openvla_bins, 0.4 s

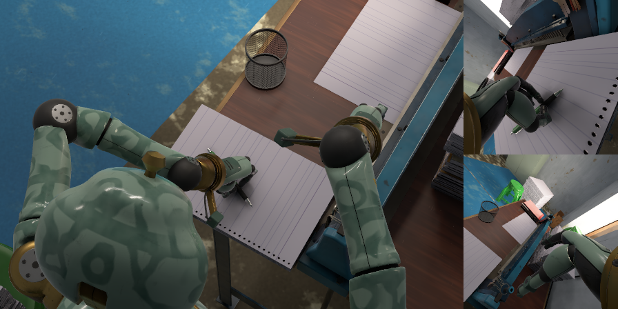R 172 -12 1073, 1 42 91, 54 -77 35, 81, tips 13 -10 103, 18 89 104, 3 90 105. L 10 59 1391, 1 42 91, -78 57 -26, 1, tips 14 -28 90, 15 -47 92, 5 -37 56. Camera 1309, -1 -42 -91

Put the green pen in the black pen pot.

128 128 128 128 128 128 255 128 128 128 128 128 128 128 128 128 128 128 128 128 128 128 31 128 130 128 127 123 128 128 128 131
